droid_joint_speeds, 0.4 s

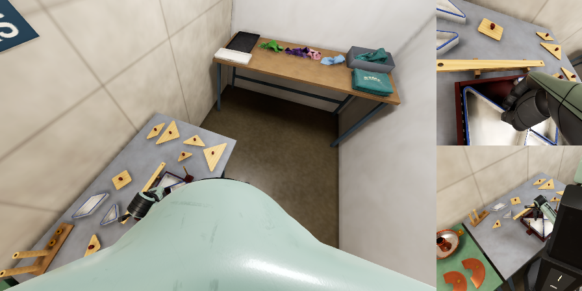R joints -66 -9 125 -15 -103 42, 240 298 864, -29 -11 -95, 90 30 -31, 0, tips 21 46 148, 31 62 150, 7 63 149, -13 52 67. Torso joints 699. Base. Camera 99 0 1666, 54 -1 -84, -1 -100 0

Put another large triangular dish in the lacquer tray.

[-0.02, -0.04, 0.00, 0.00, 0.03, 0.03, 1.00, -0.003, 0.000, -0.003, 0.000, 0.000, 0.000, 0.000, 0.000, 0.000, 0.000, 0.000, 0.000, 0.000, 0.000, 0.000, 0.000]
